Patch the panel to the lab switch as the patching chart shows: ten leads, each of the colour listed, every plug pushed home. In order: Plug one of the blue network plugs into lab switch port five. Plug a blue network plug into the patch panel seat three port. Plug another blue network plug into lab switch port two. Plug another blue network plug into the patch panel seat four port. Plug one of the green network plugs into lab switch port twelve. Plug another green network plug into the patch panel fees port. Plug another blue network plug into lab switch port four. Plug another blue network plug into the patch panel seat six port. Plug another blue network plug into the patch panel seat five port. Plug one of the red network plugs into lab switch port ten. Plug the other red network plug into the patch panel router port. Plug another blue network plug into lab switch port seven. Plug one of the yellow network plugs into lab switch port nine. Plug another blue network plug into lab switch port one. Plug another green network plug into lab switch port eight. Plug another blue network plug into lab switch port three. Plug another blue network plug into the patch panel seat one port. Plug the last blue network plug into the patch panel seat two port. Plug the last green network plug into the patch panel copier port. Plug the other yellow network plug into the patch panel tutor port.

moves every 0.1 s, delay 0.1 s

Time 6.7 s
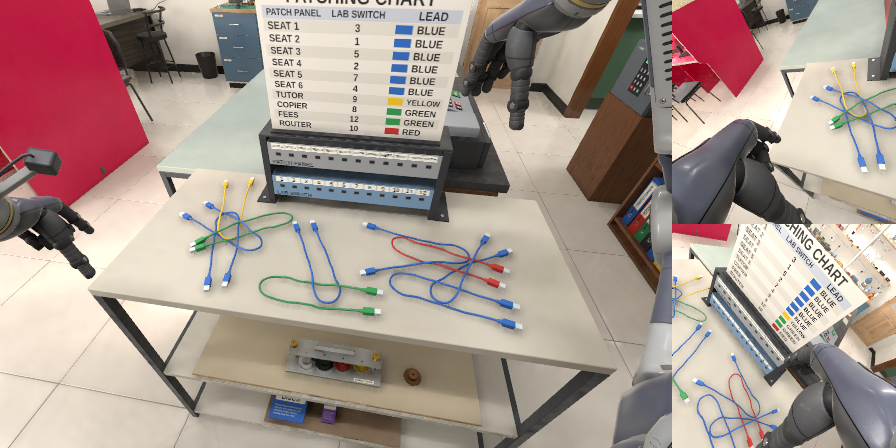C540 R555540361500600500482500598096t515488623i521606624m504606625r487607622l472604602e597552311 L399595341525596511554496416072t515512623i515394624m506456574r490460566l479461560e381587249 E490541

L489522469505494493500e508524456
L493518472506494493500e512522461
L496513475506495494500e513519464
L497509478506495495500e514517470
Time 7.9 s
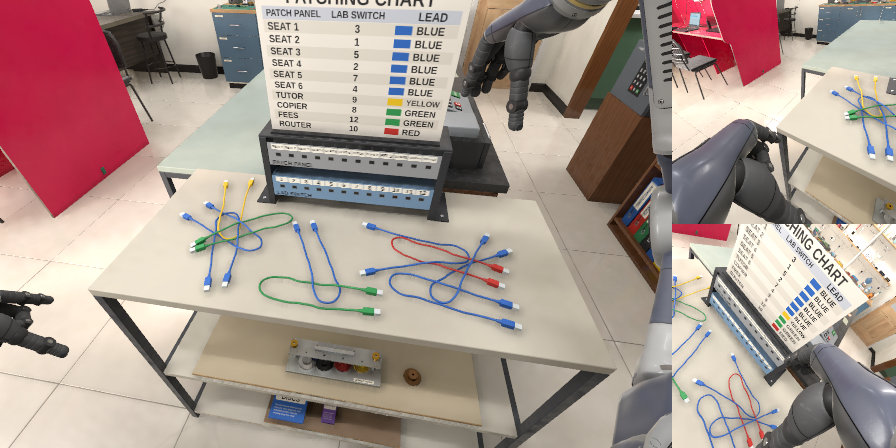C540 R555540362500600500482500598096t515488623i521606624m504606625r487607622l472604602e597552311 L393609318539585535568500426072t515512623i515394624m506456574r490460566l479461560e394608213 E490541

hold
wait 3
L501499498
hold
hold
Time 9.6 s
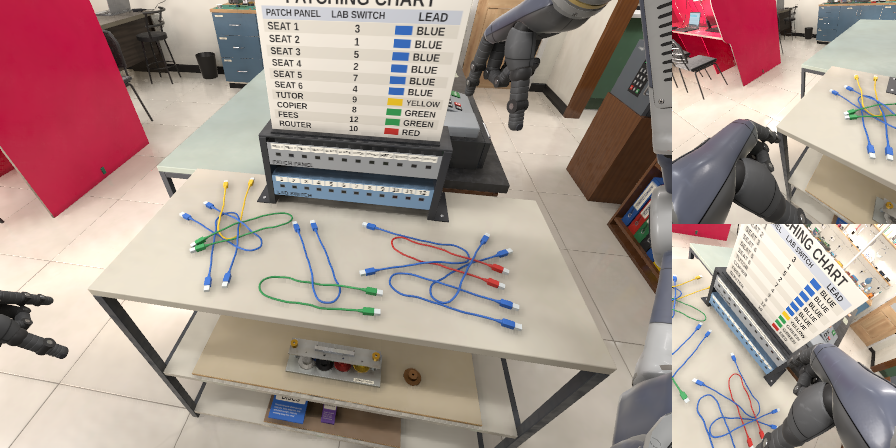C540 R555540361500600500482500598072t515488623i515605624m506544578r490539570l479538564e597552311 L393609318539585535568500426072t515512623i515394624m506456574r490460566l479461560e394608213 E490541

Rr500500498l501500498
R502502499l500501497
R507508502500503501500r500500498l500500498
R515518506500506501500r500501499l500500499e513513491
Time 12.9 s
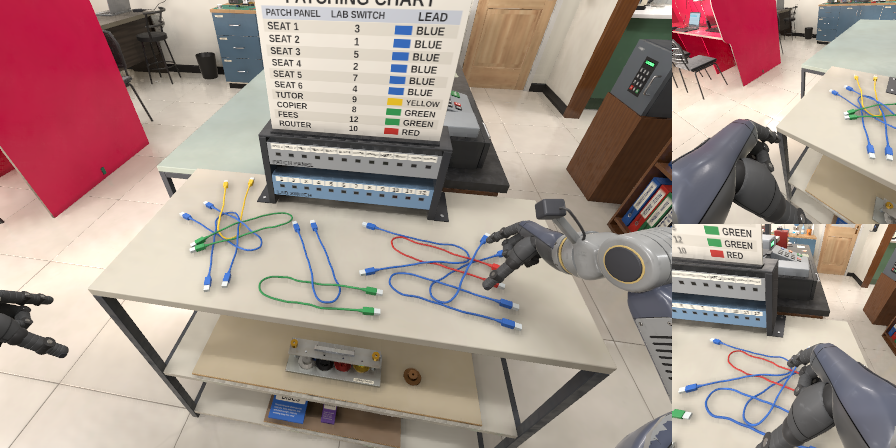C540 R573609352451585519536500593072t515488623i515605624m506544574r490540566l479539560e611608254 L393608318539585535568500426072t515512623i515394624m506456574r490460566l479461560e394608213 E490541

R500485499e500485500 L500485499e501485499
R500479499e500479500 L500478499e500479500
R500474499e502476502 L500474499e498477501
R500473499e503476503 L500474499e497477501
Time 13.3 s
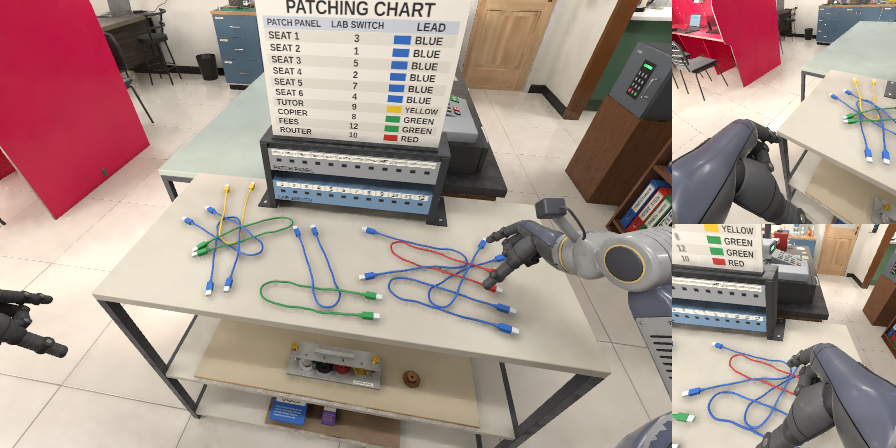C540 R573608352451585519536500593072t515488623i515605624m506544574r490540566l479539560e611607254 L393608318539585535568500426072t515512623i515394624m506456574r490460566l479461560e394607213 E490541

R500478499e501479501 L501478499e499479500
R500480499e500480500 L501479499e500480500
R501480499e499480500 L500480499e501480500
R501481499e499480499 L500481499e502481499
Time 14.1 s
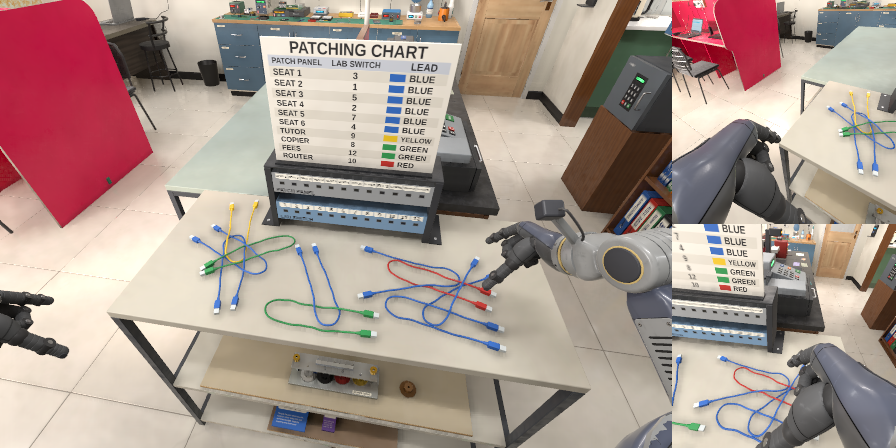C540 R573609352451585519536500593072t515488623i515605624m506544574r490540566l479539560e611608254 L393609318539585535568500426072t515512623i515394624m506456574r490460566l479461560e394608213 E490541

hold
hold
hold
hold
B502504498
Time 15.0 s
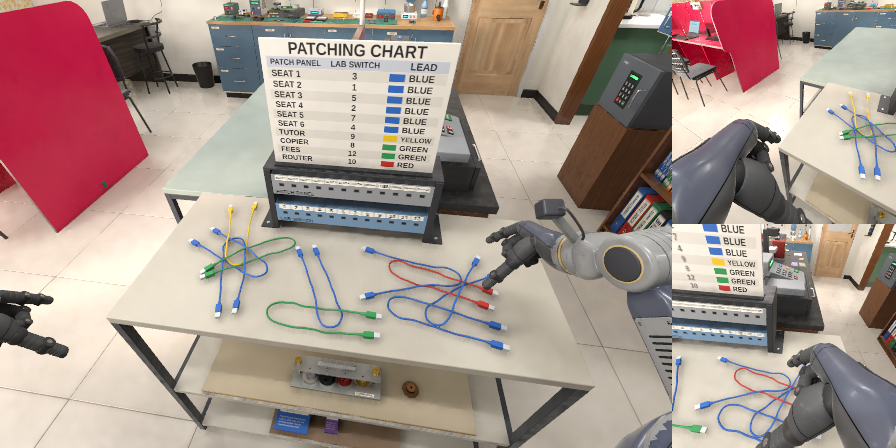C540 R573609352450585519536500593072t515488623i515605624m506544574r490540566l479539560e611608255 L393608318538585535568500426072t515512623i515394624m506456574r490460566l479461560e394607213 E490541

B524540479
R499499499 B527545476
B530550473
B533553472
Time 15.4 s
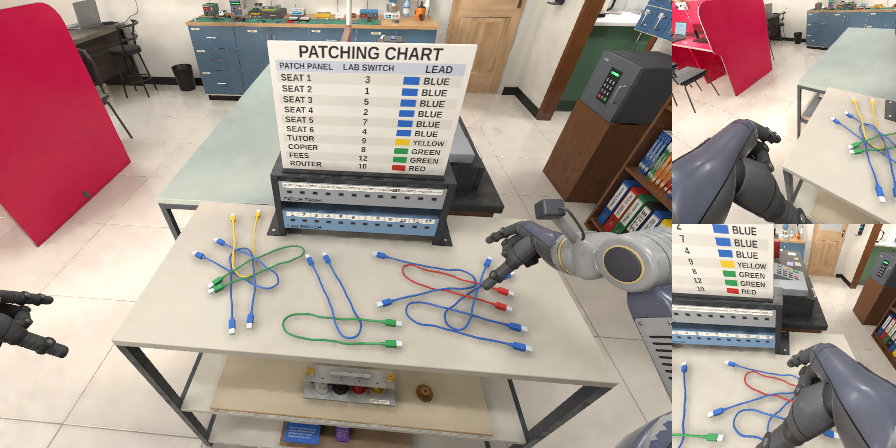C540 R573609352451585519536500593072t515488623i515605624m506544574r490540566l479539560e613608255 L393608318539585535568500426072t515512623i515394624m506456574r490460566l479461560e396607211 E490541

B535556470
B535558469
B535559469
B535557469
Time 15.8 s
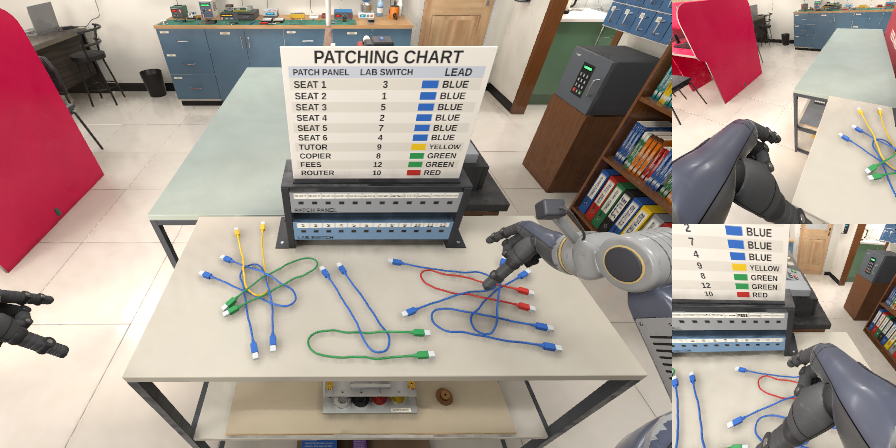C540 R573609352451585519536500593072t515488623i515605624m506544574r490540566l479539560e614608254 L393609318539585535568500426072t515512623i515394624m506456574r490460566l479461560e397607211 E490541

B534555470
B532553472
B530549474
B527544476
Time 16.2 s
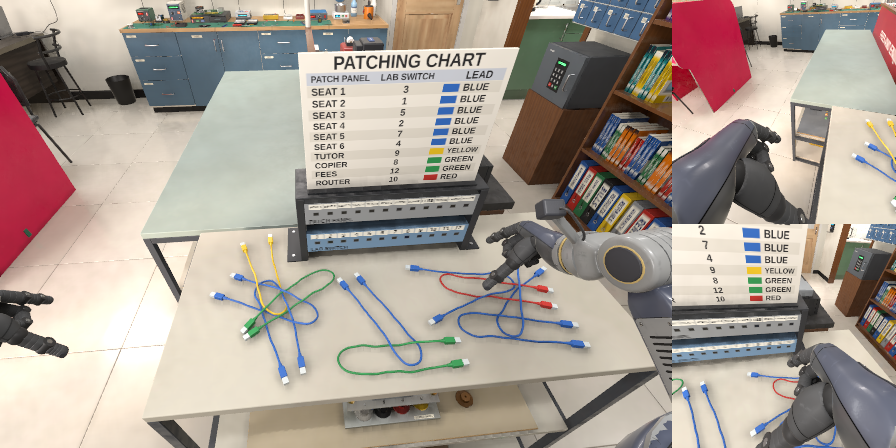C540 R573609352451585519536500593072t515488623i515605624m506544574r490540566l479539560e614608254 L393609318539585535568500426072t515512623i515394624m506456574r490460566l479461560e397607211 E490541

B523538480
L503498498501500500500 B518532483
B514525487
B510517491
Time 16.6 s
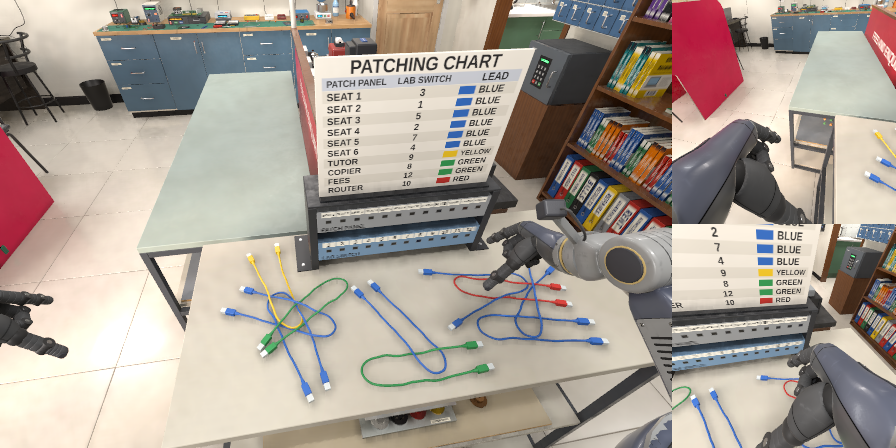C540 R574609351451585519536500593072t515488623i515605624m506544574r490540566l479539560e613607253 L394609318539585536568500426072t515512623i515394624m506456574r490460566l479461560e397607211 E490541

B505509495
hold
hold
hold
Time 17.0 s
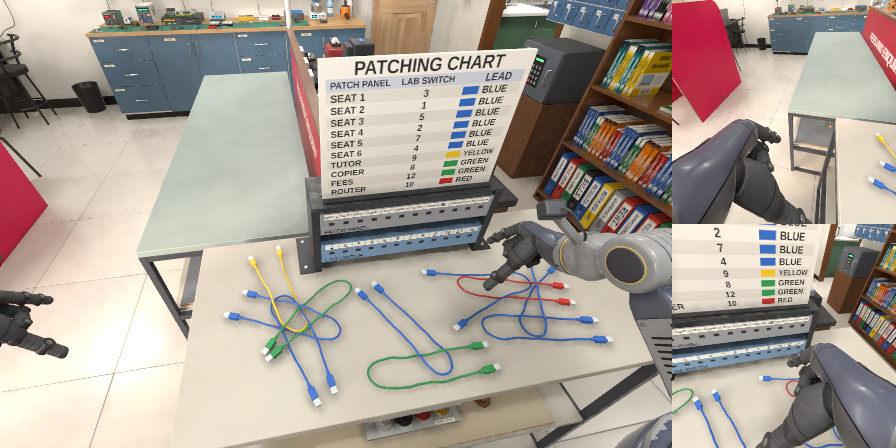C540 R574609351451585519536500593072t515488623i515605624m506544574r490540566l479539560e611608254 L394608318539585536568500426072t515512623i515394624m506456574r490460566l479461560e395608213 E490541

hold
hold
hold
hold
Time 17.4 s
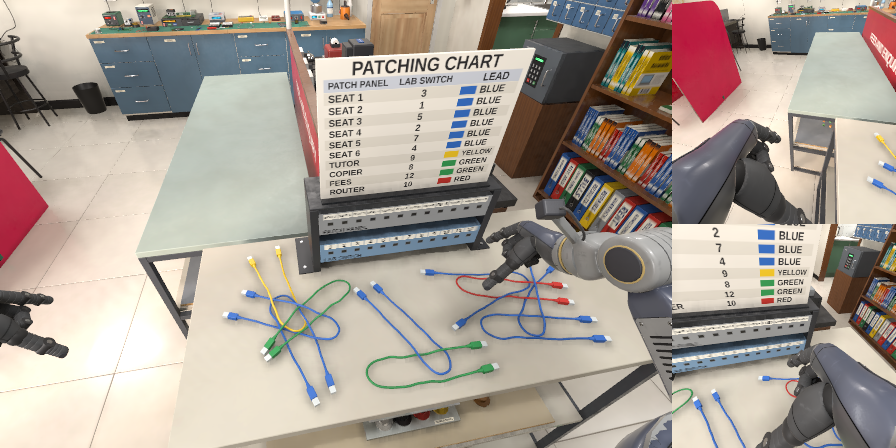C540 R573609352451585519536500593072t515488623i515605624m506544574r490540566l479539560e611608254 L393608318539585536568500426072t515512623i515394624m506456574r490460566l479461560e394608213 E490541

hold
hold
hold
hold
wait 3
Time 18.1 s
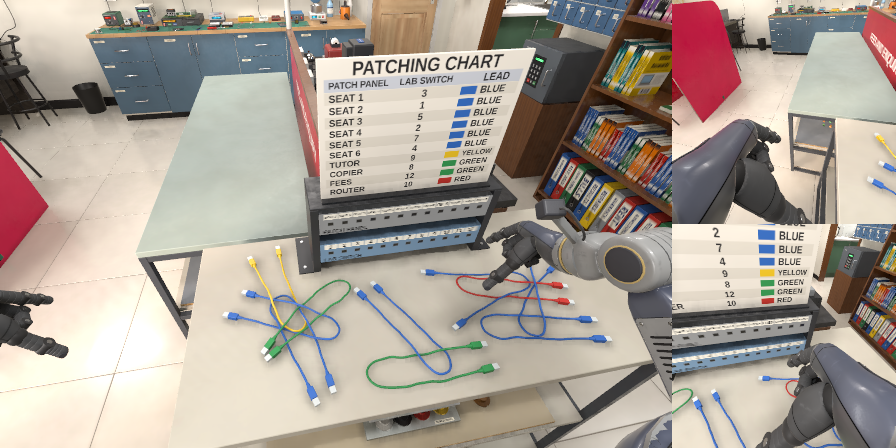C540 R573609352451585519536500593072t515488623i515605624m506544574r490540566l479539560e611608254 L393608318539585536568500426072t515512623i515394624m506456574r490460566l479461560e394608213 E490541

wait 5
E502501
E516509
E534519
E543524
E534519
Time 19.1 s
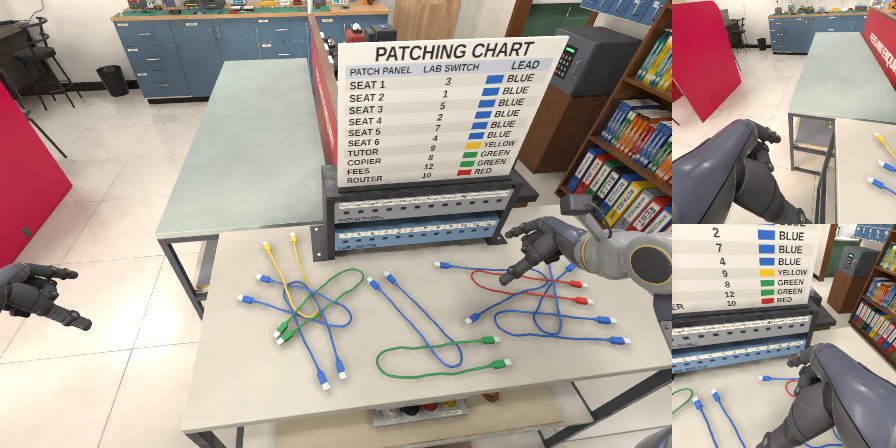C543 R583608346452585523544500590072t515488623i515605624m506544574r490540566l479539560e613607246 L401608327542585532561500421072t515512623i515394624m506456574r490460566l479461560e393607223 E495544

hold
hold
hold
hold
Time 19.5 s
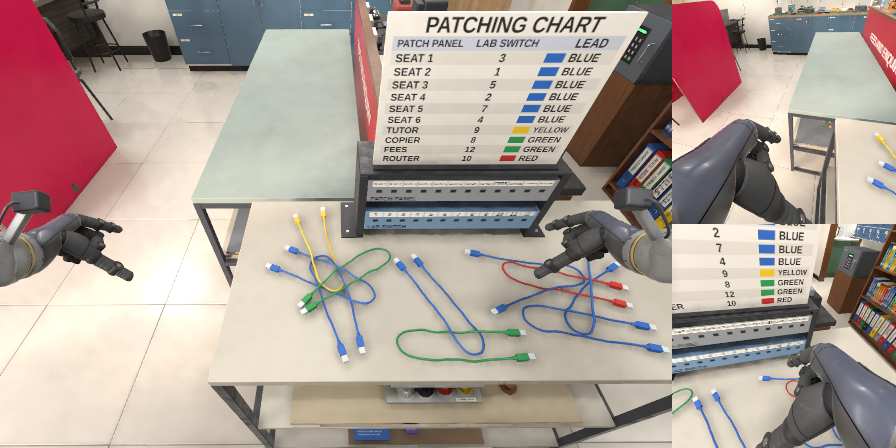C546 R593607339455585528552500585072t515488623i515605624m506544574r490540566l479539560e614606236 L410607337545585528554500416072t515512623i515394624m506456574r490460566l479461560e393606233 E500547

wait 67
Re506491496
Re514479490
Re518470487
Re518467487
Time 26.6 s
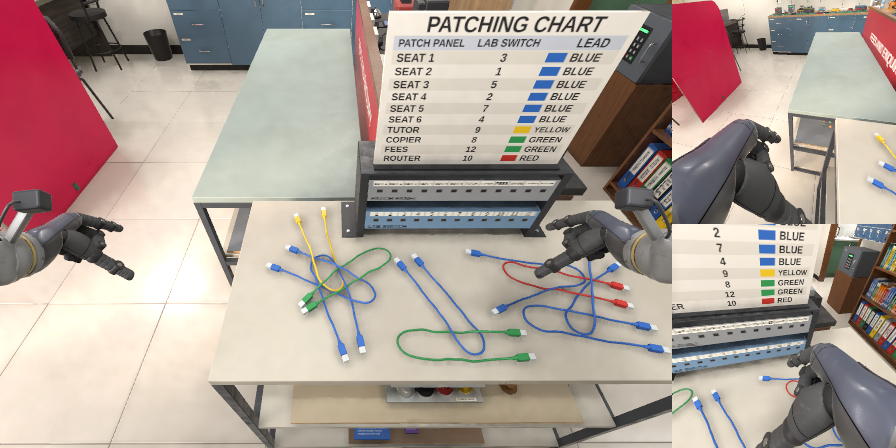C546 R593607339455585527552500585072t515488623i515605624m506544574r490540566l479539560e616601234 L410607337545585528554500416072t515512623i515394624m506456574r490460566l479461560e393606233 E500547

Re516466490
Re515464491
Re513462492
Re511461494
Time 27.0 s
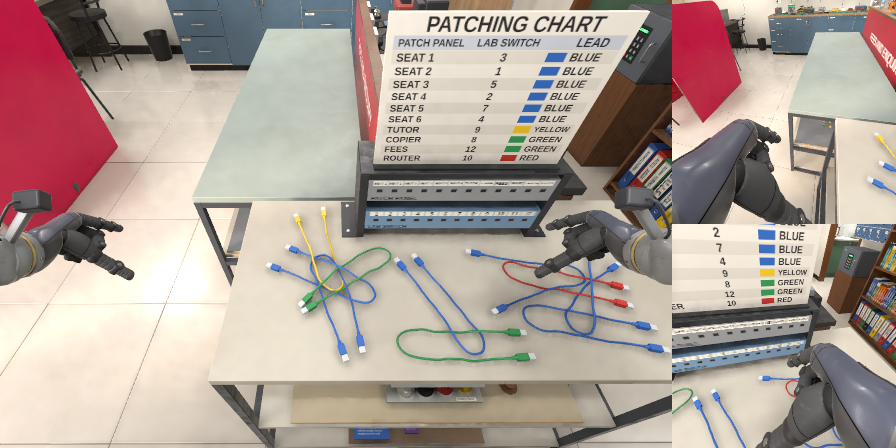C546 R593607339455585527552500585072t515488623i515605624m506544574r490540566l479539560e624586229 L410606337545585528554500416072t515512623i515394624m506456574r490460566l479461560e393606234 E500547

Re508466497
Re504481499
hold
hold
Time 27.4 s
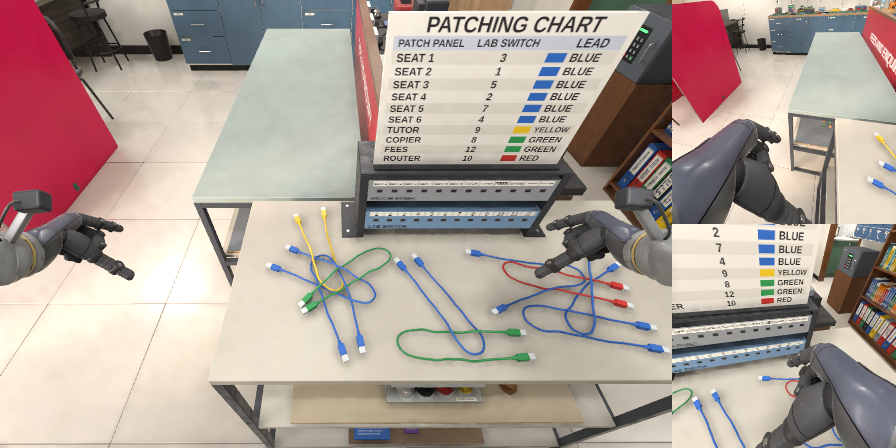C546 R594607339455585528552500585072t515488623i515605624m506544574r490540566l479539560e627573227 L410607337545585528554500416072t515512623i515394624m506456574r490460566l479461560e393606234 E500547

hold
R495505502501502501500t500505502i500489502
R490512506501505502500t500512502i500483502
R483522511502508503500t500511501i500484501
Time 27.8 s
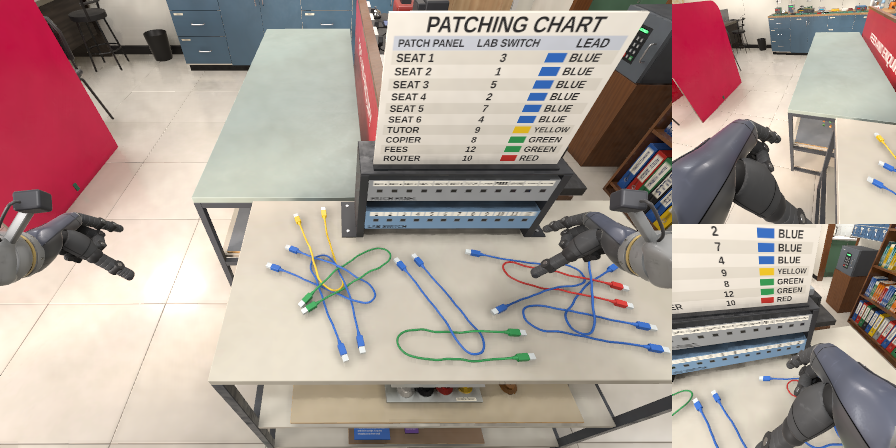C546 R592609340454584529554500584065t515491624i515599625m506544574r490540566l479539560e627574228 L410607337545585528554500416072t515512623i515394624m506456574r490460566l479461560e393606234 E500547

R477531514503511503500t500512500i500489500
R472535517504513504500t500509500i500489500
R471536518504514504500t500511500i500489500e476555524
R470537519504515504500t500511500i500489500e469555524
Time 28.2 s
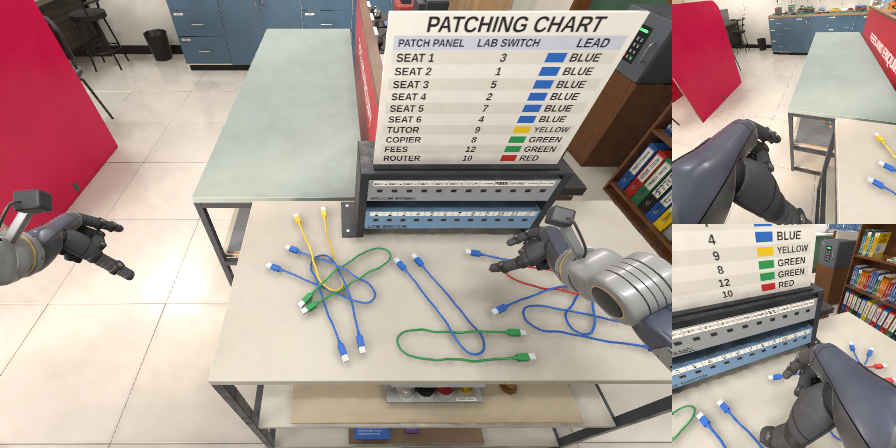C546 R582622347455580540567500574042t515505625i515581626m506544574r490540566l479539560e623590236 L410607337545585528554500416072t515512623i515394624m506456574r490460566l479461560e393606234 E500547

R470537520505515504500t500510500i500489500e462554522
R470538520505515503500t500509500i500494500e456550520
R470538520505514503500t500509500i500495500e452544518
R474537518505512502500t500506500i500498500e456534514
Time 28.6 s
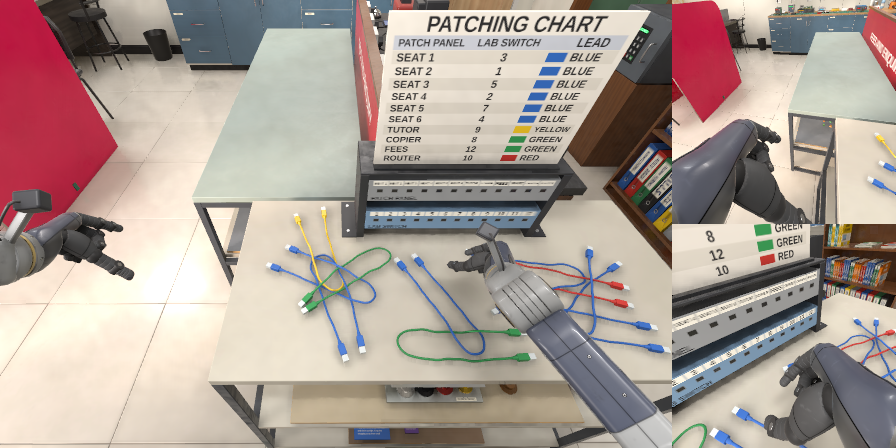C546 R568639357461574555582501558024t515518625i515571626m506543574r490540566l479539560e607613245 L410607337545585528554500416072t515512623i515394624m506456574r490460566l479461560e393606233 E500547

R480535515504510501500t500508498i501488497m500500499r500500499l500501499e463524510
R488529510502506501500t500503500i500499500m500501500l500501500
R494523505501503501500t500508498i500493498m500500499
R499517502t501517496i502486496m500500497r500500497l500500498
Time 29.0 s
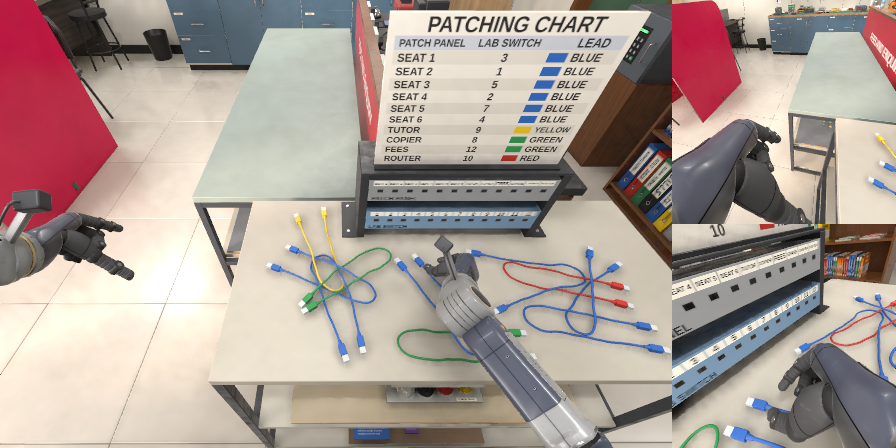C546 R560653363466571562588500547014t515525624i516565625m506544574r490540566l478539559e592624250 L410607337545585528554500416072t515512623i515394624m506456574r490460566l479461560e393606233 E500547

R500511501t500499500i500504500m500500501r500500501l500499500
R501505500i499509502r500500501
Rm500500502
Rl501500501
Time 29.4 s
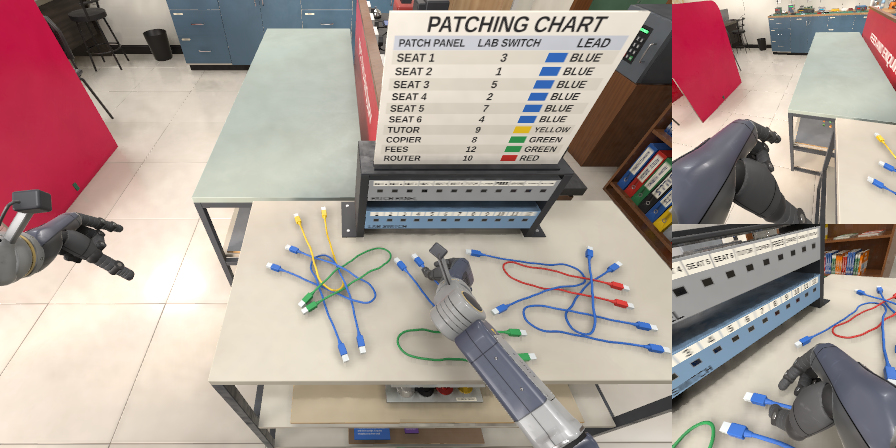C546 R560657364467570563588500547013t515527624i516566625m506544574r490540566l478539559e589626249 L410607337545585528554500416072t515512623i515394624m506456574r490460566l479461560e393606233 E500547

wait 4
R502500499
hold
hold
hold
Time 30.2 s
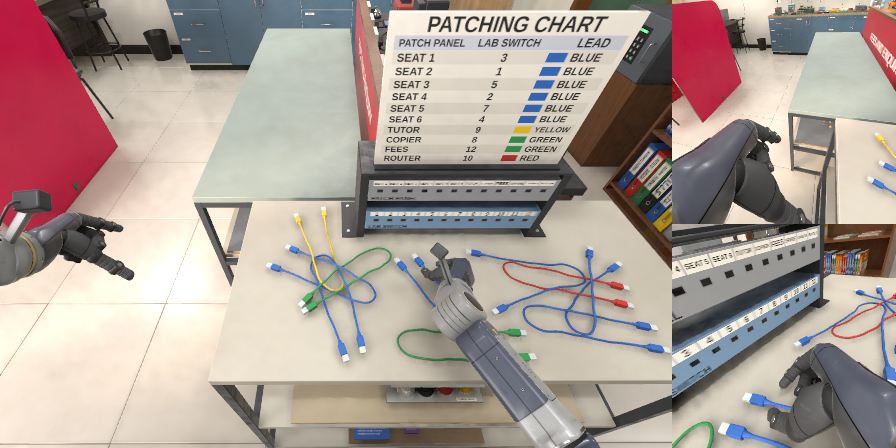C546 R560657364467571562588500547016t515525624i515568625m506544574r490540566l479539560e589626249 L410607337545585528554500416072t515512623i515394624m506456574r490460566l479461560e393606233 E500547

R499501505
R496504510
R493508516500500499500t500504499i500496499m500500499r500500499l500500499e499498520
R492509519t500502500i500499500m500499500r500501500l500501500
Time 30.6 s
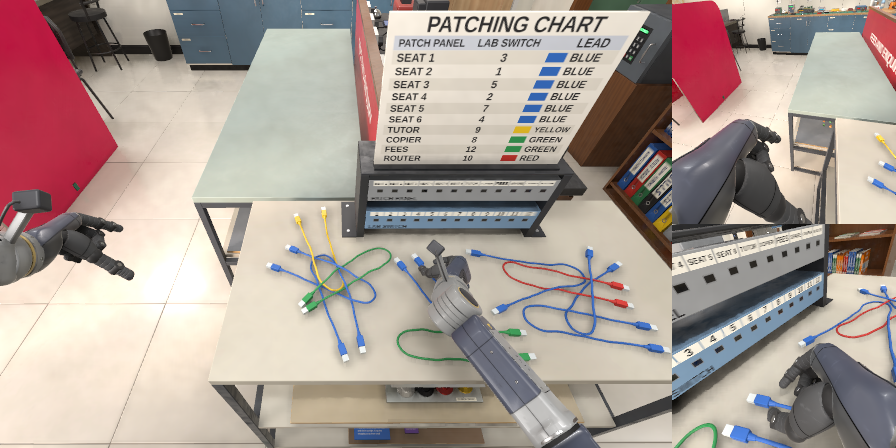C546 R559659367467571562588500547016t515525624i515568625m506544574r490540566l479539560e588626252 L410607337545585528554500416072t515512623i515394624m506456574r490460566l479461560e393606233 E500547

R493510515t500506499i500494499m500500499r500500499l500500499
R496511509t500500501i500499501m500500501r500500501l500500501
R498509504t500502501i500497501
R499506501t500502501i500497501m500500501
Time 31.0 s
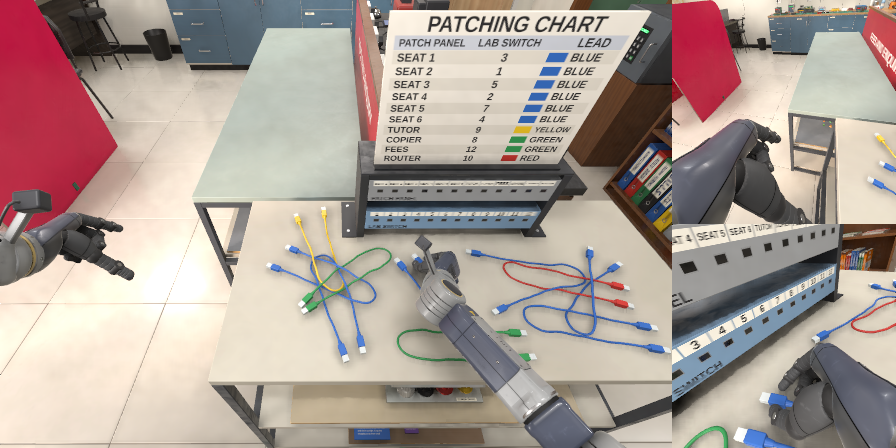C546 R556664373467571562588500547010t515528624i516564625m506543574r490540566l479539559e587625260 L410607337545585528554500416072t515512623i515394624m506456574r490460566l479461560e393606233 E500547

R500504499t499504500i500494500
R500504499t499505500i501493500
Rt499505500i501492499
Rt499505500i501492499
